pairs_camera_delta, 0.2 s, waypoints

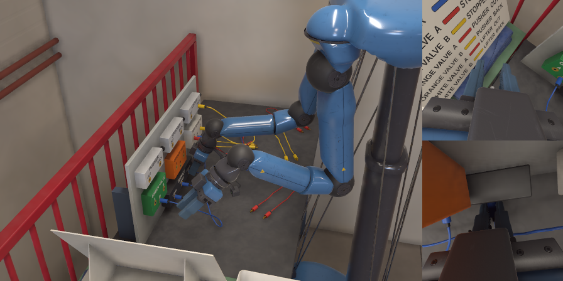R -71 117 1897, -38 72 58, 25 -52 82, 12. L -77 196 1362, -70 67 23, -21 -51 83, 28. Base. Camera 1157, -3 -85 -53

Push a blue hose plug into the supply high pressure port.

R: position x=-8 y=-2 z=+0 rotation rx=+0.2 ry=-0.7 rz=+1.0 grip=-12 | L: position x=-2 y=+1 z=+1 rotation rx=+0.0 ry=+0.1 rz=-0.1 | base forward=+0 left=+0 turn_left=+0.0
